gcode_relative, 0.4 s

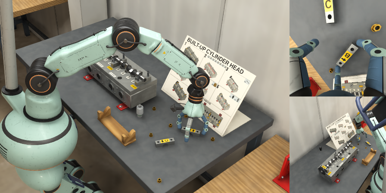R 416 -407 852, -22 -14 -97, 82 51 -26, 108, tips 0 -62 147, 53 31 147, -54 31 147. Base. Camera -476 -1208 1988, 49 61 -62, 79 -62 1

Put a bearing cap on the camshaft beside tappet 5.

G91 G1 X0.5 Y-0.1 Z-1.2 A0.0 B0.0 C0.0 S91.5
M100 (thumb) 0.0 11.9 0.0
M100 (index) -9.2 -6.2 0.0
M100 (middle) 8.2 -5.2 0.0
